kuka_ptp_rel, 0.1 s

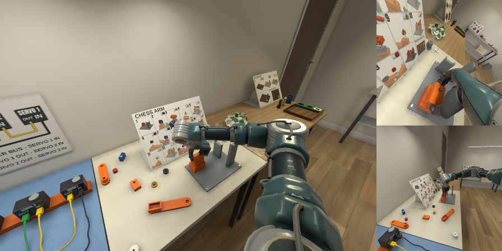R joints 82 77 -91 109 56 -103 130, 446 -449 872, 6 1 -100, -15 -99 -2, 51, tips 14 13 124, 24 80 125, 6 80 125, -10 42 56, -22 42 51. Torso joints 629. Base. Head -44 33. Camera 116 -67 1371, 60 -58 -54, -70 -72 0

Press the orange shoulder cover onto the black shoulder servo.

PTP_REL {A1 3.61, A2 -0.11, A3 -4.66, A4 -0.19, A5 0.68, A6 1.22, A7 0.65}
GRIP(36.3)
SET_torso({t1 -3.3})
